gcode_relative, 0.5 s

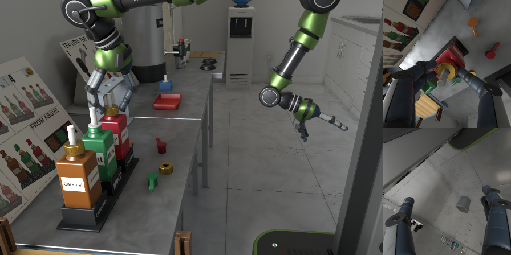R 17 -206 734, -65 -15 -75, 69 -52 -50, 126, tips 0 -75 146, 12 74 147, -12 74 147. L 637 173 954, 13 11 -99, -75 -64 -17, 40, tips 0 29 145, 12 -28 147, -12 -28 147. Base. Camera 348 871 1217, 12 -91 -41, -99 -12 -2

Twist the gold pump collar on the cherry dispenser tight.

T2 G91 G1 X0.0 Y0.0 Z0.0 A0.1 B0.2 C0.1 S25.7
T2 M100 (thumb) 0.0 -4.1 0.1
T2 M100 (index) 0.0 8.4 0.1
T2 M100 (middle) 0.0 9.0 0.0
